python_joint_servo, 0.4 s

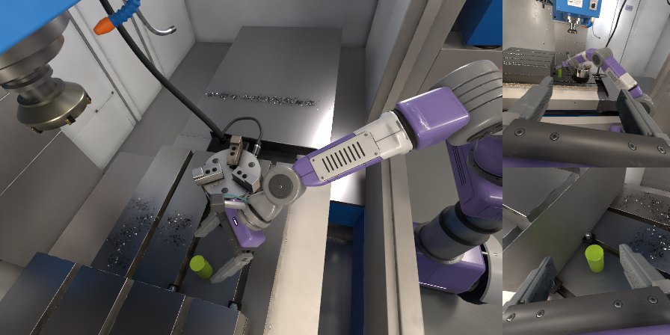R joints 35 41 -37 65 73 17 114, 445 -783 123, 53 -61 -59, -76 -65 0, 94. L joints 10 9 8 96 63 94 73, 379 64 436, -16 -99 -7, -99 16 -4, 94. Torso joints 249. Camera 567 -608 639, -55 -23 -80, -25 96 -10
right.servo_j([0.618, 0.719, -0.649, 1.141, 1.269, 0.293, 1.994])
right.gripper.move(0.094)
left.servo_j([0.176, 0.165, 0.143, 1.672, 1.092, 1.642, 1.270])
left.gripper.move(0.094)
torso.move(0.249)

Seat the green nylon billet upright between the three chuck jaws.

right.servo_j([0.664, 0.808, -0.665, 1.020, 1.261, 0.324, 2.053])
left.servo_j([0.176, 0.166, 0.144, 1.671, 1.092, 1.642, 1.270])
